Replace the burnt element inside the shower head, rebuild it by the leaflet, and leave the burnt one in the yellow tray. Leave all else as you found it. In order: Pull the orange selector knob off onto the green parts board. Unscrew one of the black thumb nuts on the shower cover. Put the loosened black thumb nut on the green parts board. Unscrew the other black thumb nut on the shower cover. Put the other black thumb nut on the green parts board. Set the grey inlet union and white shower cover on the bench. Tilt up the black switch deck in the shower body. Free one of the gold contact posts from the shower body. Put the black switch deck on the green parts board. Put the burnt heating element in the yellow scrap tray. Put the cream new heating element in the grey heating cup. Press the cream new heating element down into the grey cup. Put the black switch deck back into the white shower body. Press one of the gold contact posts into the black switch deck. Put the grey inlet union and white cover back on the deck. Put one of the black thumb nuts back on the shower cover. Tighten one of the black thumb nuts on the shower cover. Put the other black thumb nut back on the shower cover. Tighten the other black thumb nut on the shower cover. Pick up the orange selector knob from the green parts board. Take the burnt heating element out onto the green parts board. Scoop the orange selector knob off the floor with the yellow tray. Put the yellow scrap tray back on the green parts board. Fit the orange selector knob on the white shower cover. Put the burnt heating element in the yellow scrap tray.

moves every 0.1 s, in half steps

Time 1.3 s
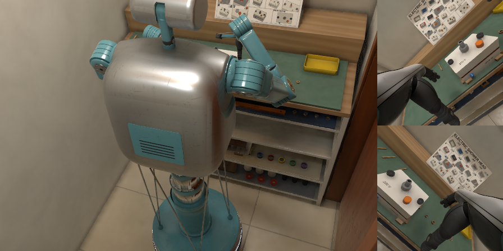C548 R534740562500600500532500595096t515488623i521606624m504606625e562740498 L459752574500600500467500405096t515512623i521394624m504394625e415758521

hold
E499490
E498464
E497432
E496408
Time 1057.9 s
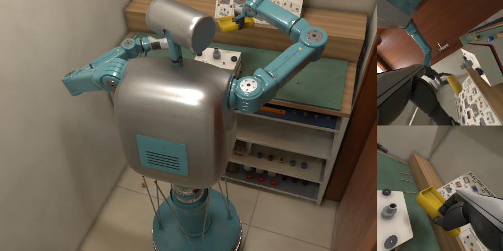C548 R532733599496599514474485595000t516542623i519554625m504553625e588700512 L466738597572506569431524569096t515521618i521385619m504385620e357744539

R435504519503486500500 L515498507528516492500
R433500517504486501500 L514496509528516492500
R435500516504486501500 L515496510527514493500
R436502515503488500500t501522490m501491495 L515498510527514493500
R436504515503488500500 L514500509527516493500
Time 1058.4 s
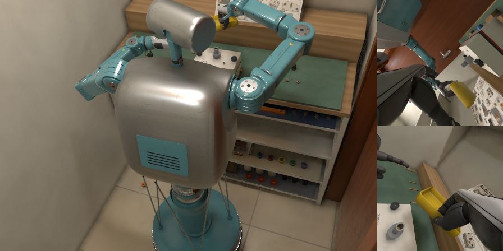C548 R515734603494599516462483591000t516542623i519554625m504553625e579700521 L470737599580485558443509582096t515521618i521385619m504385620e367755542

R443502513503488503500 L513498507524514493500
R456502512503490503500e474498519 L511498506518510496500
R474500508 L507500504511506497500
R489498503
hold
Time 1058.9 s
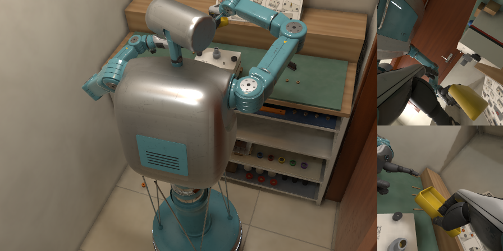C548 R507734605492598517458482589000t516542623i519554625m504553625e574700526 L472737600583476550449500586096t515521618i521385619m504385620e373758545

hold
L500498500500500500500
E503500
R500500500 L500500500 E521500
E552500
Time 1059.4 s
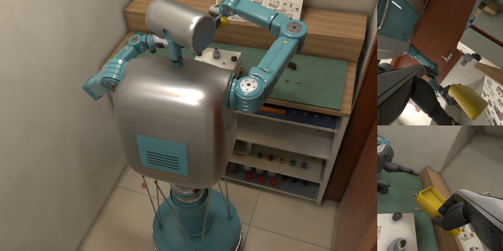C548 R507734605492598517458481589000t516542623i519554625m504553625e574700526 L472736600584476550449500586096t515521618i521385619m504385620e373758545

E584500
E603500
E602500
Rt500522490 E580500
hold
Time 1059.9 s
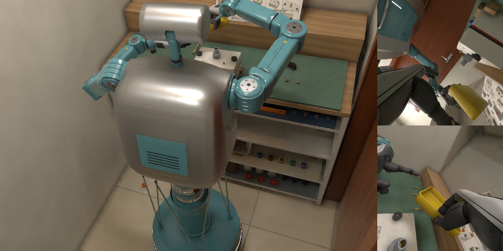C548 R507734605492598517458481589000t515542623i519554625m504553625e574700526 L472736600583476550449500586096t515521618i521385619m504385620e373758545

hold
hold
hold
hold
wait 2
L505502505498504498500
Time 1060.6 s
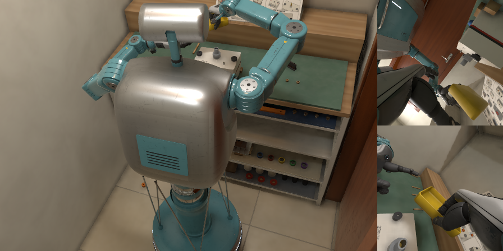C548 R507734605492598517458481589000t515542623i519554625m504553625e574700526 L472737600584476549449500586096t515521618i521385619m504385620e373758545

L509502513497508496500
L514500520497512496500
L517500523495514495500
L519504525493516495500
L519506525493516495500
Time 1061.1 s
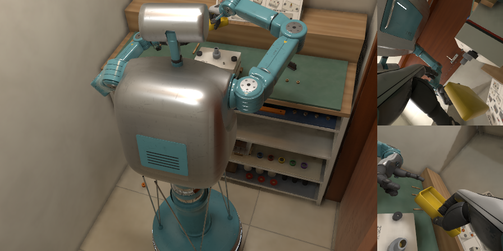C548 R507734605492598517458481589000t515542623i519554625m504553625e574700526 L476737605588475540460506592096t515521618i521385619m504385620e381759551

L519504525495516495500
L519502525495514495500
Rt499522490i500479489m500492496 L522500520
L527498515498502498500
L531498510
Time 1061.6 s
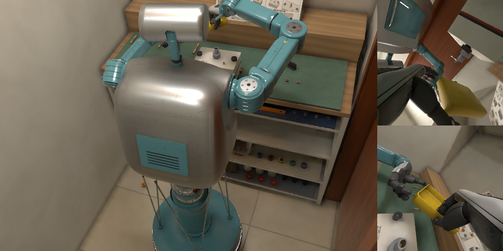C548 R507734605492598517458481589000t515541624i522552625m504554625e574700526 L482737609590473533468511594096t515521618i521385619m504385620e392758558

Ri498482491m501491495 L531500510
L526500509
L520500506
L511498504
R500500498500498500500
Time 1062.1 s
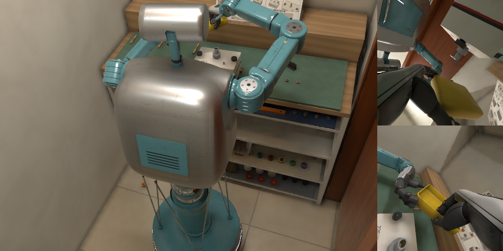C548 R507734605492598517458481589000t515541624i522553625m504554625e574700526 L487737611590473534468511594096t515521618i521384619m504385620e397757561

Li501502500
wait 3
Li500501501
hold
hold
L498500498500498502500t500496502i499499499m500505503
L497498496502494502500t500496503
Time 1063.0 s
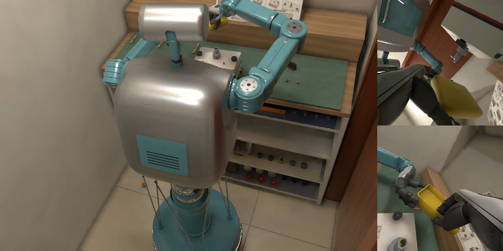C548 R507734605492598517457481588000t515541624i522553625m504553625e574700525 L487737611590473535467510594096t515520619i521384618m504387621e396757560

L498498492503492504500i500498499
R500498500 L498498490503492504500t500498501
L498498490503490505500t500498500i500501500
L498498490503490504500t500494502i500505502m500502501
L496498491503492504500t500490503i500507503m500504501
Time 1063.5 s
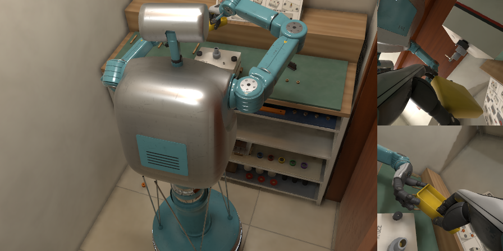C548 R507734605492598517457482588000t515541624i522553625m504554625e574700525 L487737609588475541459506591096t515514621i521386618m504390623e391758558

L498500492501494504500t500501500i500502502m500500501
Rt501522490m501490495 Li500501502m500499500
Li500501501
L500500500t500501500i500500499
Lt500501500i500503502
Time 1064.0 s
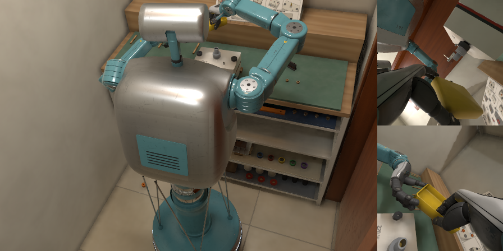C548 R507734605492598517457482588000t515541624i522553625m505554625e574700525 L487737608587477543457506590096t515516621i521388620m504390624e389758557

hold
Li500502502
hold
Li500501500
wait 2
L498498500t500494503m500506502
L496498501t500489503m500512502
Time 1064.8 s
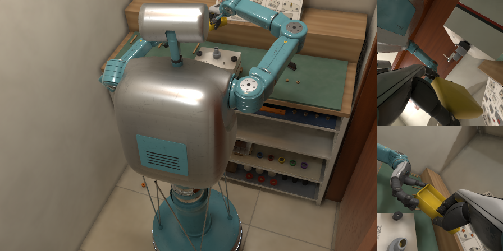C548 R507734605492598517457481588000t515541624i522553625m505554625e574700525 L486737608587477543457506590096t515516621i521390622m504391624e389758557

Lt500487503m500512502
Lt500499500m500501500
Lt500493502i500508503m500504501
Lt500482504i500516504m500509501
R500500500 Lt500471504i499520504m500512501
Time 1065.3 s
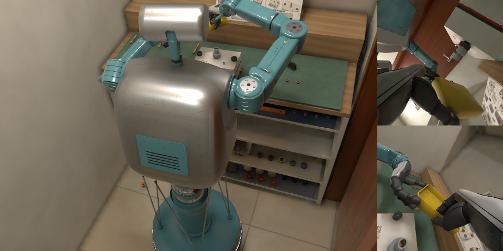C548 R507734605492598517457481588000t515541624i522553625m505554625e574700525 L486736608587477543457506590096t515510623i521393623m504396625e389758557

Lt500471504i499517504
hold
Lm500512501
hold
hold
Rt502522490i498481490
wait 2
Rt501512496i500490496m500495498
Rt500501500i501500500m500501500
Rt500499500i501501500
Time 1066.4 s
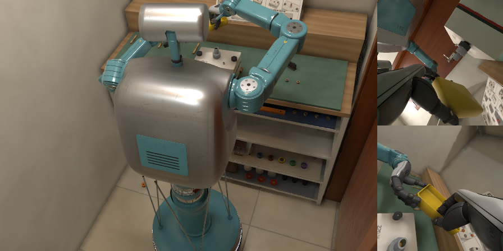C548 R507734605492598517457482588000t515540624i521553625m505554625e574700525 L486736608587477543457505590096t514509624i521394623m504396626e389758557

Rt500499500i500502500m500502500
Rt500499500i500502500m500502500
Rt500498500i500503500m500503500
Rt500491499i500508500m500509500
Rt501487499i500511500m500511500
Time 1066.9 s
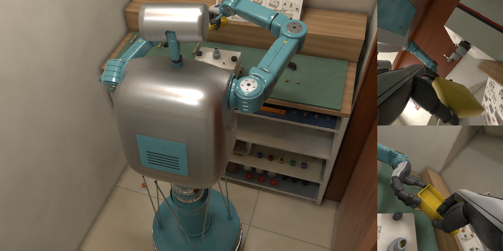C548 R507734605492598517457481588011t515534624i521559625m505560625e574700525 L486736608587477543457506590096t515508624i521394623m504396626e389758557

Rt501490500m499509500
hold
Rt500499501
hold
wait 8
R500488500
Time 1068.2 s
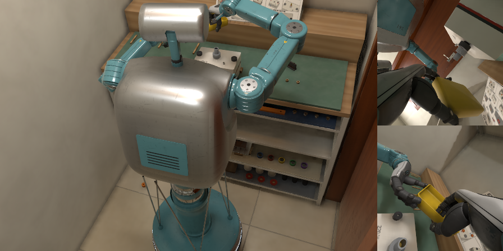C548 R507734605492598517457481588026t515526625i521567625m504567625e574700525 L486736608587477543457506590096t515508624i521394623m504396626e389758557

R500474500
R500460500 Lt500474503i501515503
R501456496500498500500
R511464482498494498500
R522478467498490498500
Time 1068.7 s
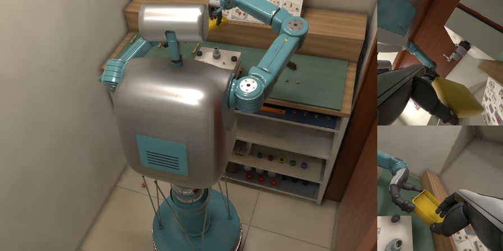C548 R508725603492598516454482587026t515526625i521567625m504567625e574696525 L486736608587477543457506590096t515508624i521395623m505396626e389758557

R530488457498488500500
R532492455500488500500
R531498453500492500500
R531506453500494502500
R535508452502496502500e544508453
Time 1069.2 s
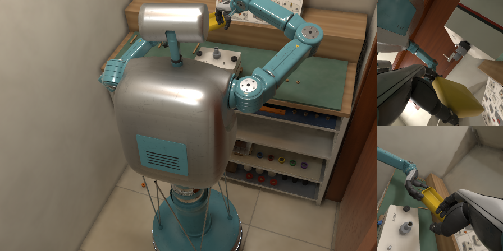C548 R517724591490598516448481583026t515526625i521567625m504567625e584698516 L486736608587477543457506590096t515508624i521395623m505396626e389758557

R536508454502496502500
R527508464 L500498500m499514501
R519508474500498502500
R509504486
hold
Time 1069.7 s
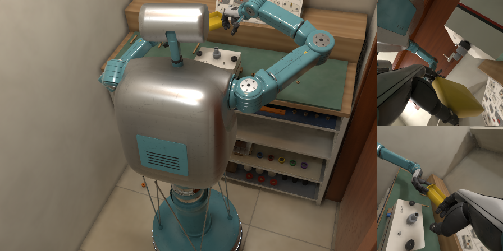C548 R522726584489598517447479582026t515526625i521567625m504567625e592700507 L486736608587477543457506590096t515508624i521395623m504396626e389758557

hold
hold
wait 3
B497501500
B490502500
B479504500
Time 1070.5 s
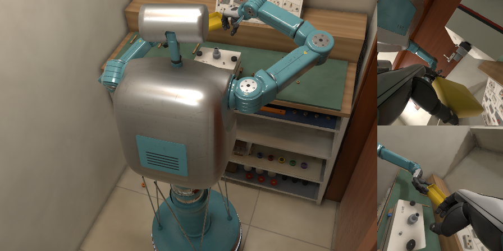C548 R521726583489598517447480582026t515526625i521567625m504567625e591700505 L485737607587477543457506590096t515508624i521395623m504396626e388758555

B467506500
B457509500
B449510500
B443511500
B438512500
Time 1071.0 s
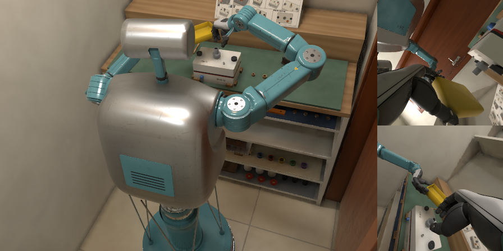C548 R509726561489598517447480582026t515526625i521567625m504567625e578700484 L473736586587477543457506590096t515508624i521395623m504396626e376758534

B436513500
B436513500
B438513500
B441512500
B447511500
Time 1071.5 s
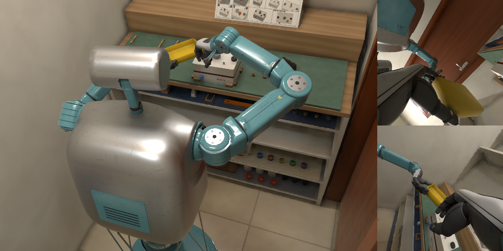C548 R491726531489598517447480582026t515526625i521567625m504567625e561700454 L455736555587477543457506590096t515508624i521395623m504396626e358758504

B455509500
B464507500
R503502504 B474505500
B485503500
hold
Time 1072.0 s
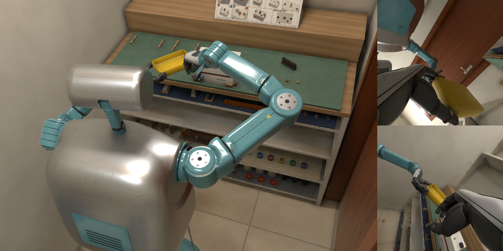C548 R482726515489598517447480582026t515526625i521567625m504567625e552700438 L446736539587477543457505590096t515508624i521395623m504396626e349758488

hold
hold
hold
hold
hold
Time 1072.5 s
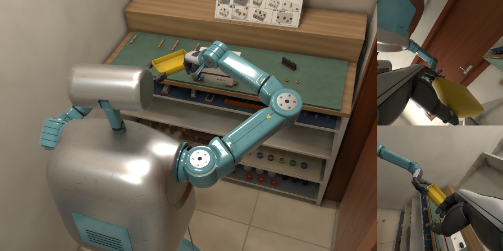C548 R482726515489598517447480582026t515526625i521567625m504567625e552700438 L446736540587477543457506590096t515508624i521395623m504396626e349758488

hold
R502508502 L499504496496498499500
R503514504 L500508492493496497500t501475503i499514503
R505520505 L500512490491494496500
R503520505500502498500 L498512488489494494500
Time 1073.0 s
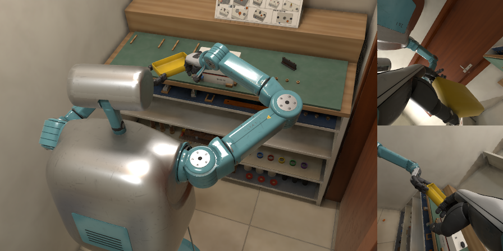C548 R483729516489598517447480582026t515526625i521567625m504567625e552701438 L446738539585478547454511588096t515508624i521395623m504396626e348760486

R504522507 L496516489487492495500
R501524506 L494518491485492495500
R503528505 L492520491484492493500
R503530505500500498500 L490522490484490493500
R505532503 L488524490482488493500
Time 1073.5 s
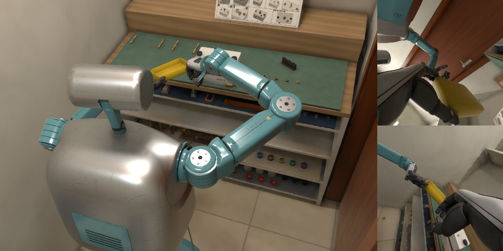C548 R483736518490598517447481583026t515526625i521567625m504567625e552704439 L444743536580480557448526582096t516508624i520396623m504396626e345765479

R504534501500502498500 L486526491483488495500t499476503m500514501
R504536501 L482530493480486494500
R502538502500500498500 L480532494480486494500
R502540502 L478534494478484494500
R502542502498500498500 L475532497478484494500
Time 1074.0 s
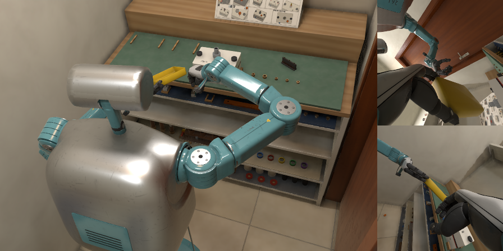C548 R484746518492598516447482583026t515526625i521567625m504567625e552709439 L438752535571489570440542568096t516508624i520396623m504396626e342770468

R502544502e500512500 L473536495477482496500t498476503i501513504
R502544500500500498500 L471538496477482496500
R502544500 L471540496477480496500
R502544498500500498500 L469542498477480496500
R504546497497498496500 L465544501477480496500
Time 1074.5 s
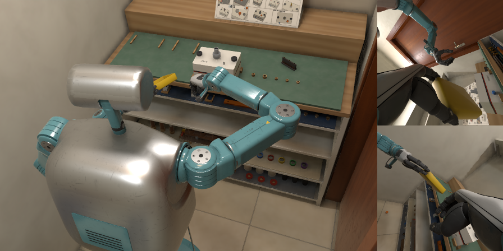C548 R485757518493599515447484583026t515526625i521567625m504567625e552713438 L430763535558503581432556547096t514508624i522395624m504396626e338773456

R503548495 L464546501479480496500
R503550493500498498500 L461544500479478496500
R502552489500498498500 L459542500479478498500
R500550488 L460540502479478498500
R497548486500498498500 L458540506479478498500
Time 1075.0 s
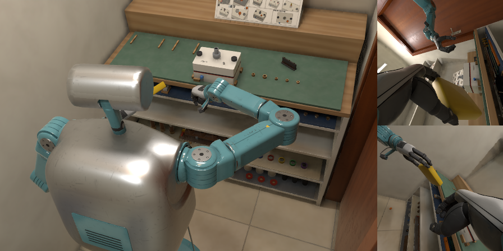C548 R485770516495599514445486582026t515526625i521567625m504567625e552719437 L419774536542518589427565521096t514508624i522395624m504396626e338776443

R498548488500498498500 L459538508481478498500
R499552486497498496500e499516496 L459532508483480497500
R499552486497496496500 L461524510485480497500
R497550484500496498500 L463520509487480495500
R494552481500496498500 L466516513489480494500
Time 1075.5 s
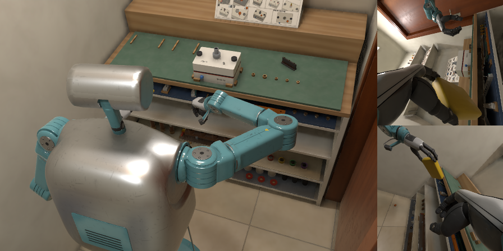C548 R485783512497599513442488581026t515526625i521567625m504567625e552725436 L408782538526530592427569498096t514508624i522395624m504396626e340777434

R494550479500496498500 L466514515489480494500
R491550477498496498500 L465516517489482496500
R491550475498496498500 L463522518489482496500t501476504i498513503m501514501
R491548475500494500500 L460532516487480496500
R489546474500494500500 L460540512485478497500
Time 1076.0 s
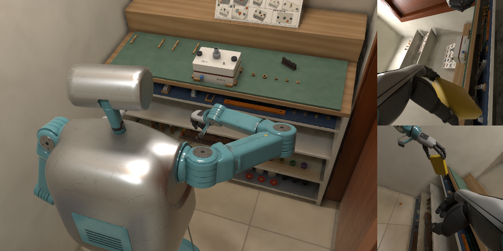C548 R483796506497599512439489578026t515526625i521567625m504567625e551732434 L398789543512540591432570478096t514509624i521395624m504396626e343778430

R488544472498496498500 L459548510483478497500
R486542472498496498500 L457556509481480498500
R488542472498494500500 L454564505480480500500
R490542471500494500500e498516492 L453570501480480500500
R490542469500494498500 L458578494478480500500
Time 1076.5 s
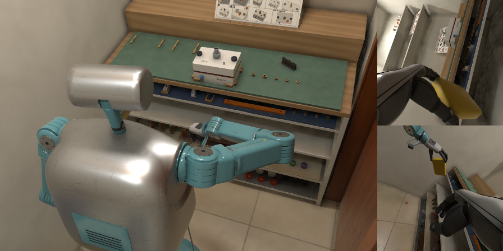C548 R480807498498599510435491575026t515526625i521567625m504567625e550738432 L386805544496555583439565454096t515509624i521395624m504396626e348780427

R488538470498494500500 L461586487478480500500
R487536468498494500500 L461592479476480501500
R489534467498494500500 L460594473473482499500
R489532467498494500500 L463592469473484499500
R490532471498494500500 L466592464474484501500
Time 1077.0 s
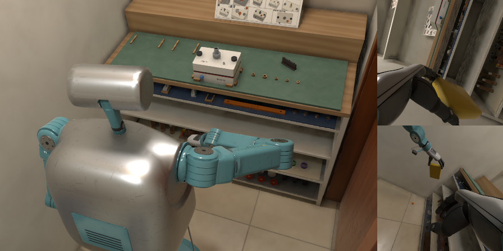C548 R477816490497600509431492572026t515526625i521567625m504567625e549743429 L375830537484572567448552432096t515509624i521395624m504396626e354782423

R490530469498494500500 L471592457474484501500
R489530467498494500500 L476592452472486502500
R489528465500494502500 L483592446471488500500
R487528468500494502500 L489590445473488499500
R488526470498494500500 L494588440475488499500
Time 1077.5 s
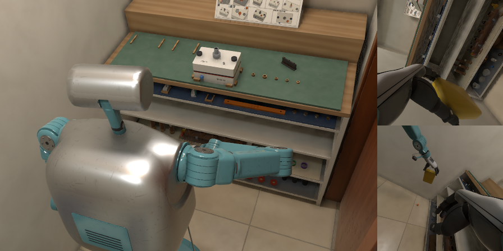C548 R474824482496600508427491568026t515526625i521567625m504567625e548747425 L370855523478586546457533416096t515509624i521395624m504396626e360783421

R486524470498494500500 L498582437475490499500
R486522470498494500500 L499576433475492499500
R486518472498496502500 L499570433475492499500
R489516474498496502500 L503566434477494498500
R489514476500496502500 L505562436477494498500
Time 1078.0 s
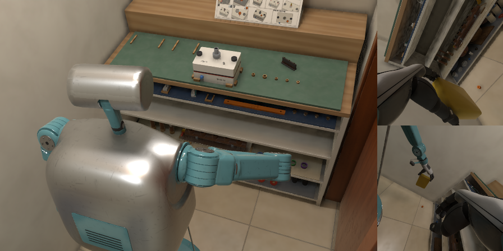C548 R470829474494600506424492565026t515526625i521567625m504567625e547751422 L370874505476594525464515408096t515509624i521395624m504396626e365783419

R489514478500496500500 L508554437479494498500
R492514481498496500500 L508548439481496498500
R492512481498496500500 L509542443483496497500t500475503i500512502
R493508483 L511536451485496499500
R496504489500498502500 L508522470492498500500
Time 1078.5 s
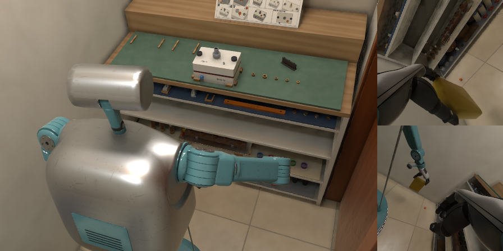C548 R468832469494600505423492563026t515526625i521567625m504567625e546753420 L372886490477597510468502405096t515507624i521396623m504396626e369783418

hold
hold
hold
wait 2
R500504500 L500502498
R500512500e500512500 L499508496e495508497
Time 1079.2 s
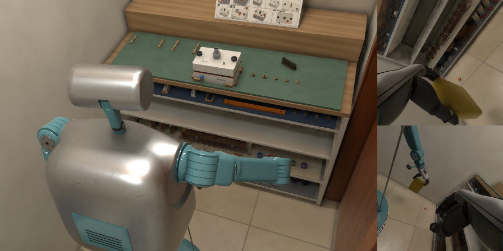C548 R468832469493600505422491562026t515526625i521567625m504567625e547753420 L373886489477597509468501405096t515507624i521396623m504396626e369783418

R500522500e500528498 L499516496498500500500e495518497
R500530500e501542494 L500528498e498528498
R500538500e503550493 L500538500e500536502
R500546500498500500500e501558494 L500546500e503542505
R500554500e498562492 L500552500e508544511
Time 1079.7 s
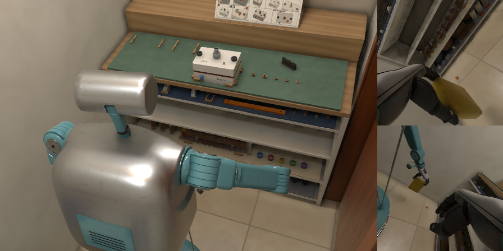C548 R468842469493600504422492563026t515526625i521567625m504567625e547764418 L372896489477597508467500405096t515507624i521396623m504396626e369791419

R500552500e499560494 L500552498e508542511
R500550500e499556496 L500550498e506542509
R500546498e501554496 L500546500e503540505
R500540500e504552497 L500540500t499476503i500512503m500515501e502540502
R500540500e504552497 L500540500e502538500
